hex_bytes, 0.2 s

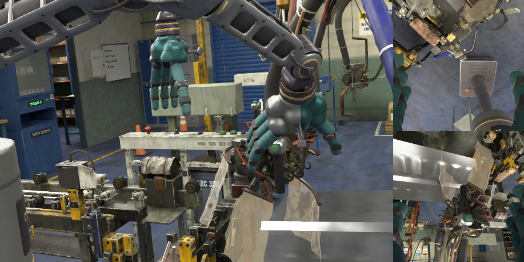R 243 311 1271, 5 76 64, -100 0 7, 202, tips 0 -119 232, 37 117 234, 0 117 235, -37 117 234. L -93 195 1593, 0 100 0, 35 0 -94, 202, tips 0 120 232, 37 -117 234, 0 -117 234, -37 -117 234. Camera 769, -2 18 98, 100 9 0

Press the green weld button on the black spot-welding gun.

done
